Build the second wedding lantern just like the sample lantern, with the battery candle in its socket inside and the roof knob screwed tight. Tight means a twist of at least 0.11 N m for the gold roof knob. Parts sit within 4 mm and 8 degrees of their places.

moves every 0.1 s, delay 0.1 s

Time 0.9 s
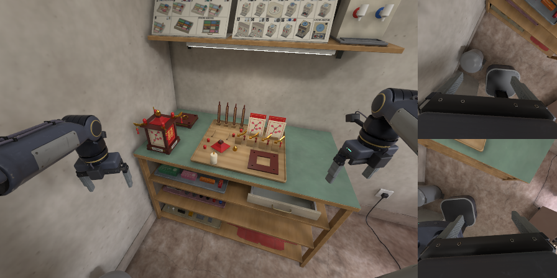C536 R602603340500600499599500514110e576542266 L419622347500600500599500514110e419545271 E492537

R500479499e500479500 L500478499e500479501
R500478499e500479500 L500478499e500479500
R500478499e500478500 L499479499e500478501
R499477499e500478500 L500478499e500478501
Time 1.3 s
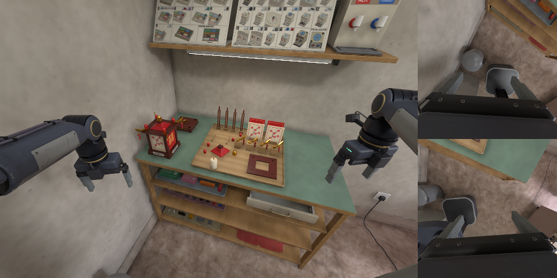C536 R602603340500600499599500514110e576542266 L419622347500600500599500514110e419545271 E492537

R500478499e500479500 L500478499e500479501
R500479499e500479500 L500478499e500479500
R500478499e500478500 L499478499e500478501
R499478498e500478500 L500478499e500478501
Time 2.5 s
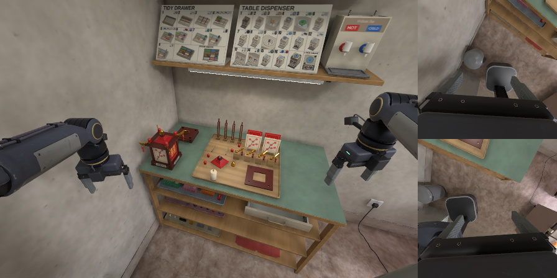C536 R602605340500600499599500514110e576542266 L419624347500600500599500514110e419545271 E492537

hold
B501500499
B505500493
B511500483
B518500472
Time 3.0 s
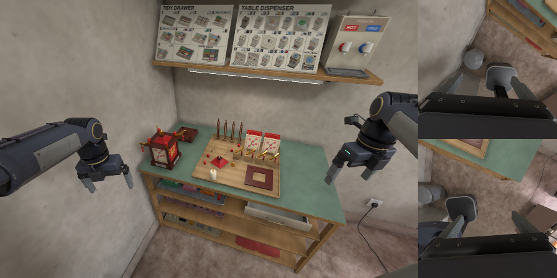C536 R602605340500600499599500514110e576542267 L419624347500600500599500514110e419545272 E492537

B526500462
B533500451
B538500443
B543499435
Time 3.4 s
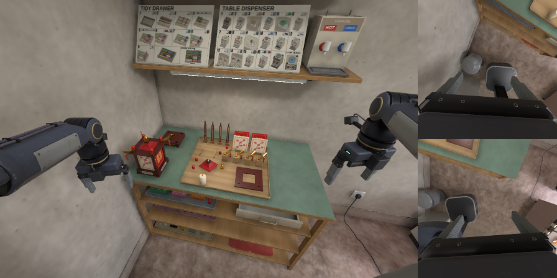C536 R602605340500600499599500514110e576542267 L419624347500600500599500514110e419545272 E492537

B548498427
B552498422
B554498419
B556498416
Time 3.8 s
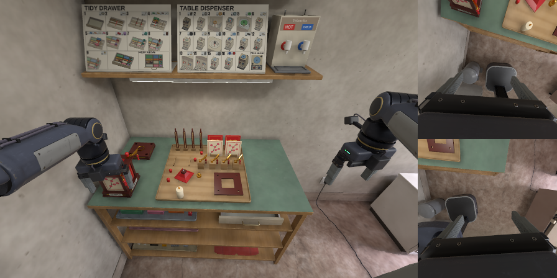C536 R602605340500600499599500514110e576542267 L419624347500600500599500514110e419545271 E492537

B556498415
B555498417
B554498418
B552498422
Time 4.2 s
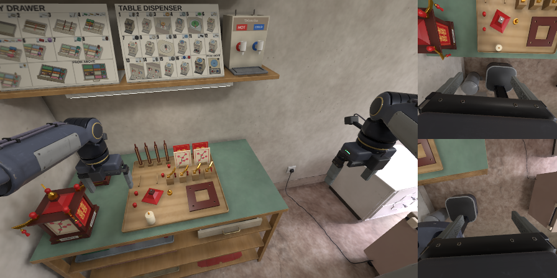C536 R602605340500600499599500514110e576542266 L419624347500600500599500514110e420545271 E492537

B546498430
B543499435
B537500444
B532500453
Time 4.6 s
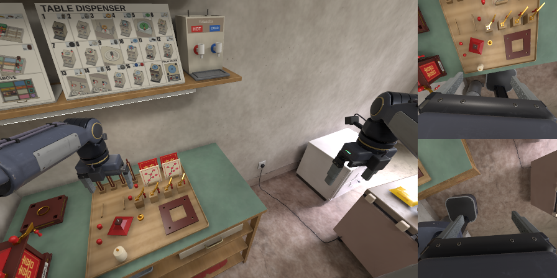C536 R602605340500600499599500514110e576542266 L419624347500600500599500514110e419545271 E492537

R499499498 B525500463
B518500473
B510500484
B504502492
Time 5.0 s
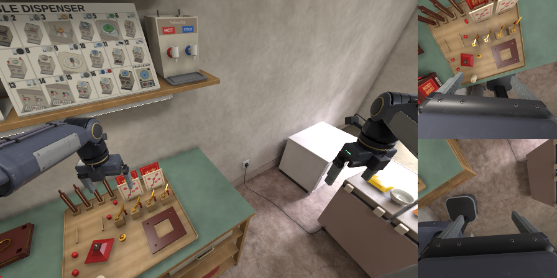C537 R602605339500600499599500514110e576542265 L419624346500600499599500514110e419545270 E492537

B498513493
B494529486
B491544478
B490551473
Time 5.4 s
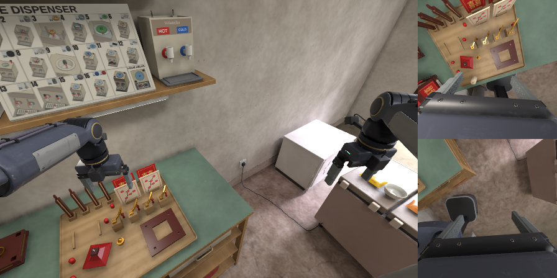C537 R601605339500600499599500514110e574542265 L418624346500600500599500514110e417545270 E492537

L498500499 B490550474
B491542478
B494529485
hold
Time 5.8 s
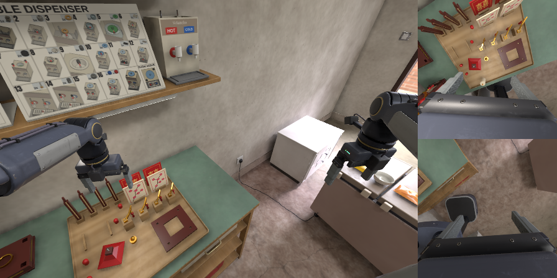C536 R602604340500600499599500514110e577542267 L419624347500600500599500514110e420545272 E492537

hold
hold
hold
hold
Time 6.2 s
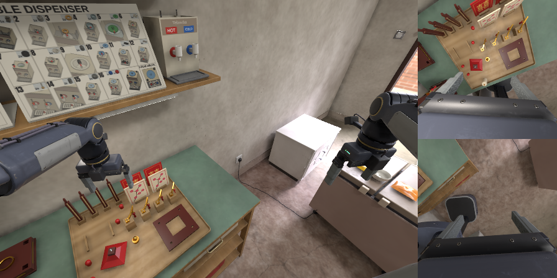C536 R602605340500600499599500514110e575542266 L419624347500600500599500514110e419545271 E492537

hold
hold
hold
E502501
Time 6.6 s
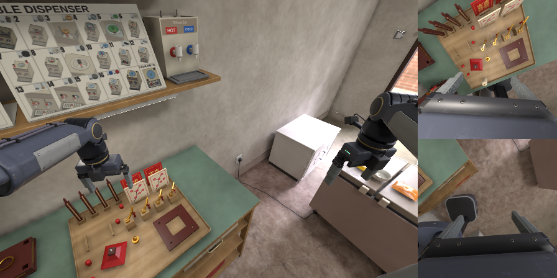C536 R602605340500600499599500514110e576542266 L419624347500600500599500514110e419545271 E492537

E517504
E544511
E578520
E610529
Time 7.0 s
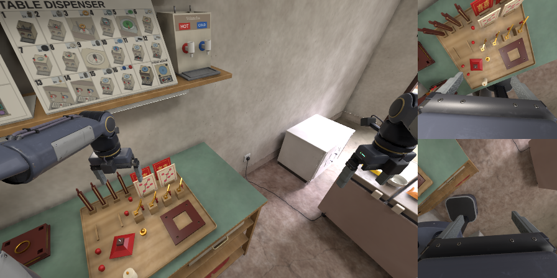C538 R612604330500600499600500505110e579541259 L430624354500600500600500505110e423545279 E497538

E635535
E651539
E654540
E645538
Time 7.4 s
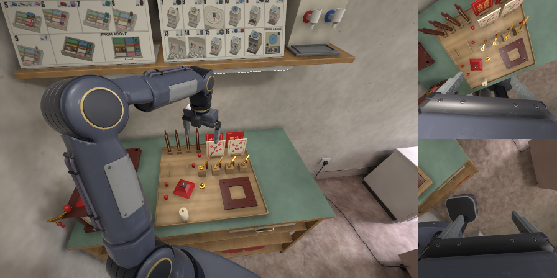C546 R647602258500600499588500452110e581539215 L504621374500600500588500452110e459542313 E529546

E625532
E596525
E559515
hold
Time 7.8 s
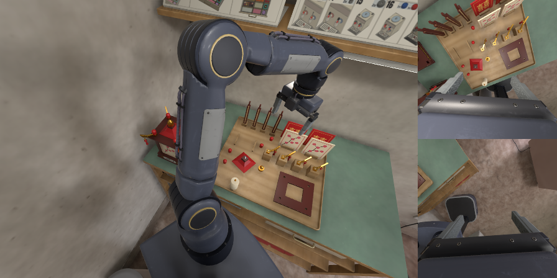C554 R639600181499600500551500414110e561536178 L576619354500600500551500414110e506540325 E560554

hold
hold
hold
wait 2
L491506496500496500497
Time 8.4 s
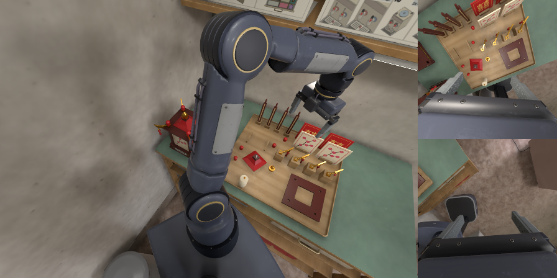C554 R637599176499600500547500412110e559536176 L581619351500600500547500412110e510540324 E562555

L482514492500491500492
L473522488500486500500
L468527485500483500493
L466528484500482500500
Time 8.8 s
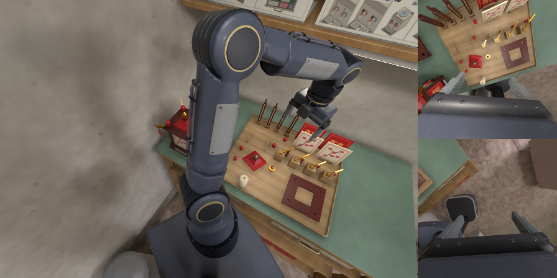C554 R637599176499600500547500412110e558536176 L574624348500600500557500418102e505538323 E562555

L465529483500481500495
L466529484500481500500
L467529484500482499496
L468526485500484500500
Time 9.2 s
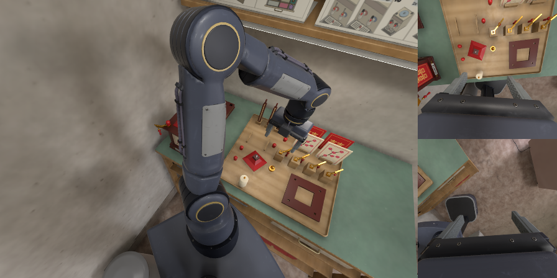C554 R637599176499600500547500412110e559536176 L561636341500600500577500436091e498537321 E562555

L471522487500486500500
L478518490500488500500
L483513492500491500500
L491507496
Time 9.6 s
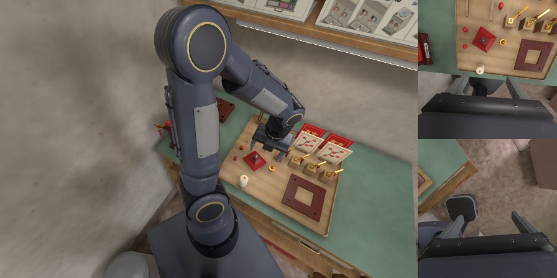C554 R637599176499600500547500412110e559536176 L549647335500600500589500455087e493536319 E562555

L496502499500499500503
hold
hold
hold
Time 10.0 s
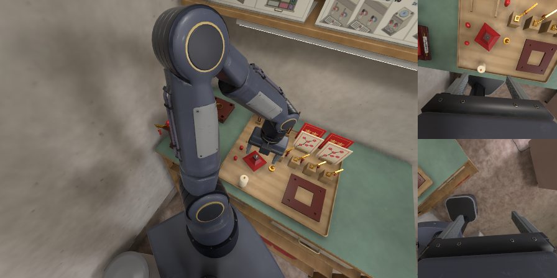C554 R637599176499600500547500412110e559536176 L548648335500600500590500456089e492536319 E562555

L499499499500500500495
hold
hold
L499500500500500500505
hold
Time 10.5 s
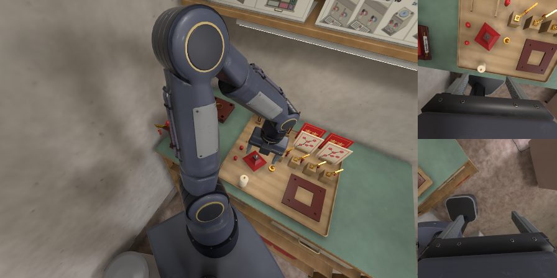C554 R637599176499600500547500412110e559536176 L548648334500600500590500456085e492536319 E562555

hold
hold
L499499500
L498499500
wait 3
L494507497500496500496
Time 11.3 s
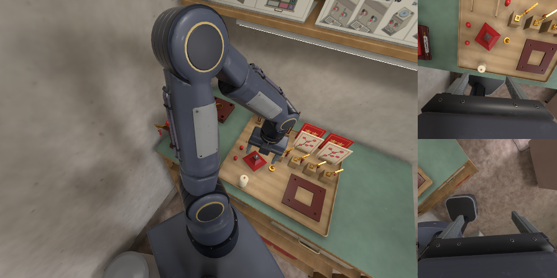C554 R637599176499600500547500412110e559536176 L547648335500600500590500456085e492536319 E562555

L489516493500491499490
L485525491500487500500
L484531490500485500490
L485537491500484500500
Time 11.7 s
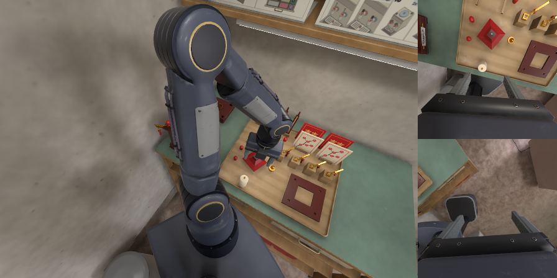C554 R637599176499600500547500412110e559536176 L544654332500600500594500466075e494536320 E562555

L488539492500485499496
L490538494500489500500
L492536495500493500500
L494528497500497500500
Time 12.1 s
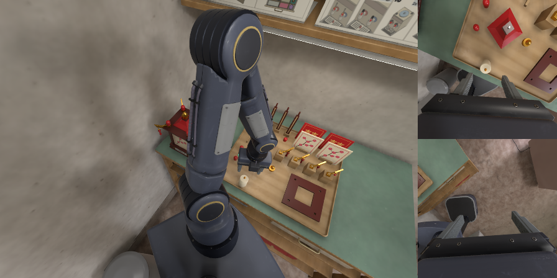C554 R637599176499600500547500412110e559536176 L539670329500600500599500486066e509540324 E562555

L496521498500498499500
L497512499
L498504500500499500503
hold
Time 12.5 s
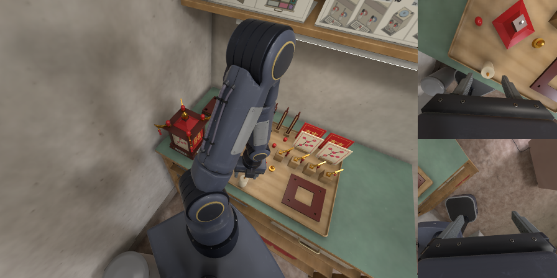C554 R637599176499600500547500412110e558536176 L537679328500600500599500490066e522544327 E562555

hold
hold
L500499500500500500503
L500499500500500500495
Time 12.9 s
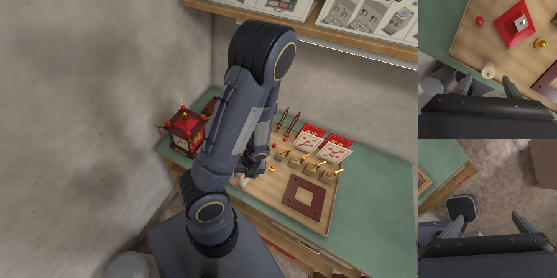C554 R637599176499600500547500412110e559536176 L537680328500600500600500490069e522544327 E562555

hold
hold
hold
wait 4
L499508500
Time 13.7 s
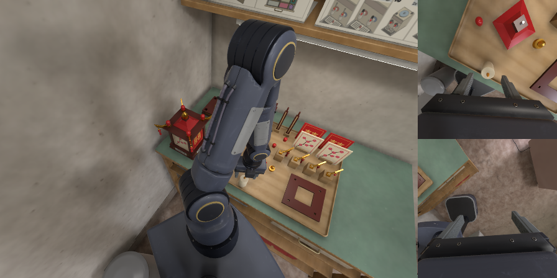C554 R637599176499600500547500412110e559536176 L538679328500600500600500490064e522544327 E562555

L499517500
L500521500
L500521500
L499521500
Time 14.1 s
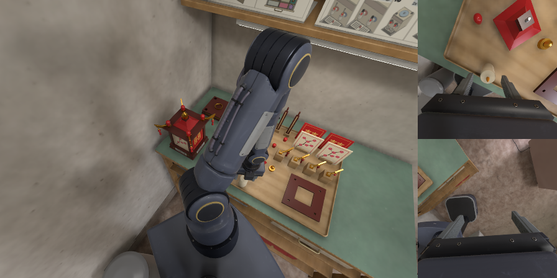C554 R637600176499600500547500412110e559536176 L538686328500600500600500490064e530548328 E562555

L499519499
L499512499
hold
hold
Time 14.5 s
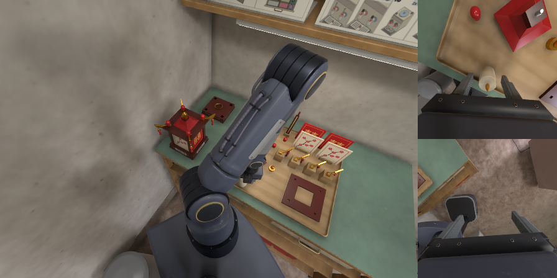C554 R637600176499600500547500412110e558536176 L538693328500600500600500490064e541556329 E562555

L499499500500500499492
hold
hold
L499500500500500500492
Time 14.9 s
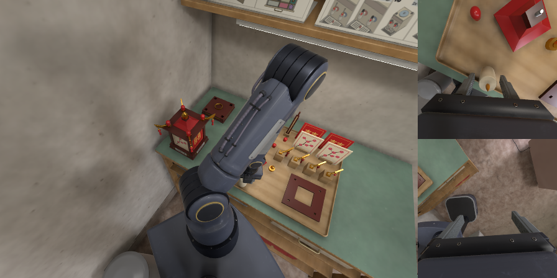C554 R637599176499600500547500412110e558536176 L538693328501600500600499490056e541556329 E562555

hold
L499500500500500500492
hold
L499499500500500500492
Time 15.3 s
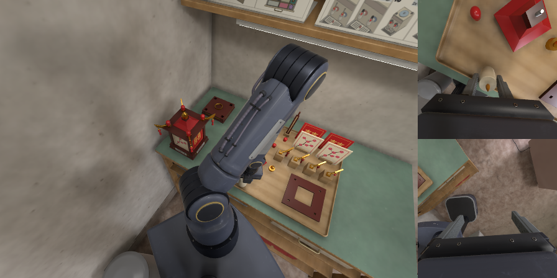C554 R637599176499600500547500412110e559536176 L538693328500600500600500490041e541556329 E562555

hold
L499500500500500500492
hold
hold
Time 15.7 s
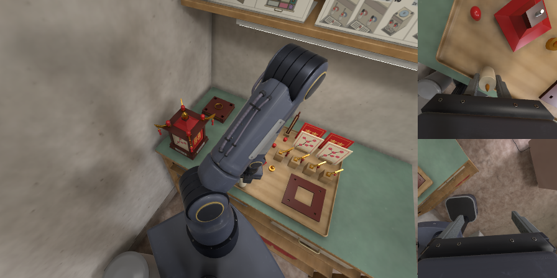C554 R637599176499600500547500412110e559536176 L538693328500600500600500490036e541556329 E562555

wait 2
L500486501
L500472502500498500500
L499461504500497500500
L498460507500496500500
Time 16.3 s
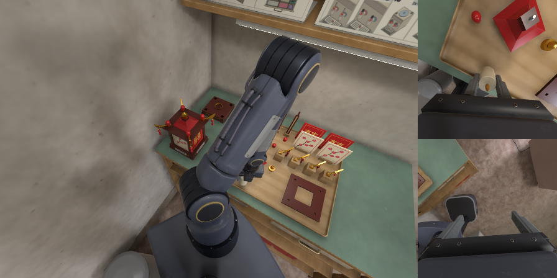C554 R637600176499600500547500412110e558536176 L538687329500600500600500491036e533550328 E562555

L499463513500493500500
L499469521500489500500
L500474531500488500500
L501477541500487500500
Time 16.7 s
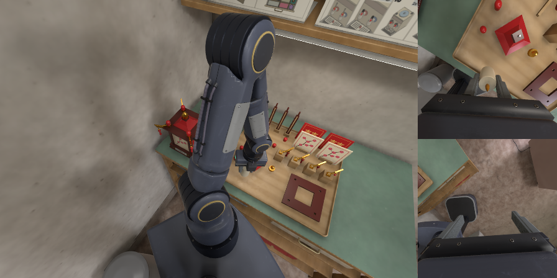C554 R637599176499600500547500412110e559536176 L538672334500600500600500501036e510541327 E562555

L500480548500487500500
L500483552500487500500
L499487552500487500500
L498491552501487500500
